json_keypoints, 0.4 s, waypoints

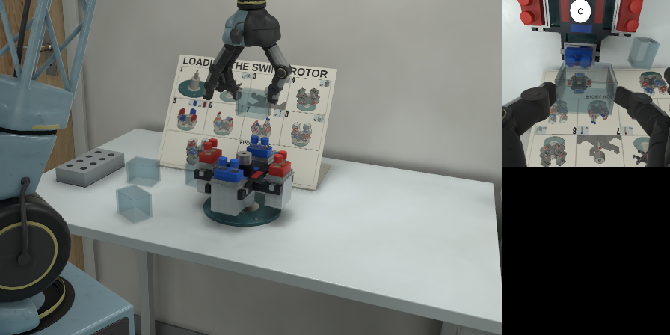R 670 108 242, 9 0 -100, -32 95 -3, 60, tips 0 -44 176, 30 96 176, 0 40 178, -30 95 176. Base. Camera -213 -663 514, 70 61 -36, 67 -74 3
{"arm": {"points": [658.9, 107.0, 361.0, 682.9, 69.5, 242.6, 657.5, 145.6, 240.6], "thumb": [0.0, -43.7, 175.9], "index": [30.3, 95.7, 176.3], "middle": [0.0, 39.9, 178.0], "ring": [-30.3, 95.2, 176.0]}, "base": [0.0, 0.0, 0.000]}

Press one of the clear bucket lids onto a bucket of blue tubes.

{"arm": {"points": [665.3, 90.5, 322.7, 687.5, 59.8, 204.3, 667.7, 122.0, 202.5], "thumb": [0.0, -34.4, 174.7], "index": [30.3, 95.6, 176.4], "middle": [0.0, 25.8, 175.7], "ring": [-30.3, 95.4, 175.9]}}
